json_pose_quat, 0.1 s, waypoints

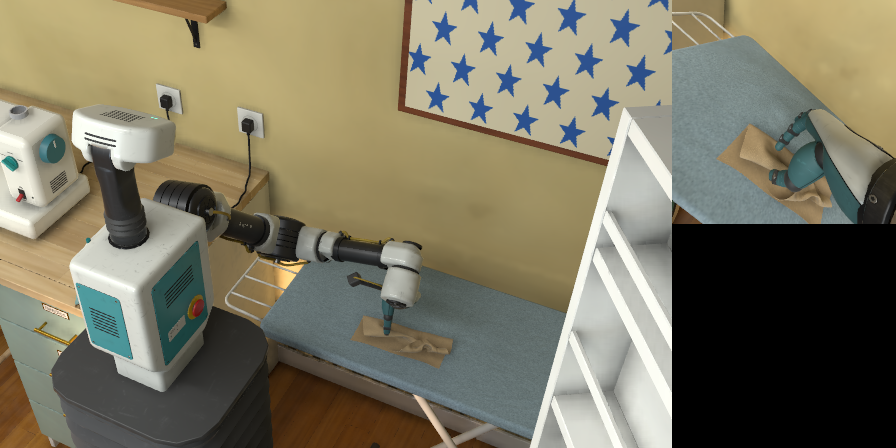R -327 -451 68, 8 9 -99, 19 -98 -7, 64, tips 13 13 124, 21 56 125, 4 128 120, -14 125 114, -32 114 95. Camera -783 784 1490, 33 -68 -65, -90 -44 1
{"arm": {"position": [-0.327, -0.451, 0.068], "rotation": [0.041, -0.994, -0.095, -0.042], "gripper": 0.064, "thumb": [0.013, 0.013, 0.124], "index": [0.021, 0.056, 0.125], "middle": [0.004, 0.128, 0.120], "ring": [-0.014, 0.125, 0.114], "little": [-0.032, 0.114, 0.095]}}

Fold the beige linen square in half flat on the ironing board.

{"arm": {"position": [-0.328, -0.453, 0.067], "rotation": [0.042, -0.994, -0.100, -0.035], "middle": [0.004, 0.128, 0.119], "little": [-0.032, 0.113, 0.096]}}
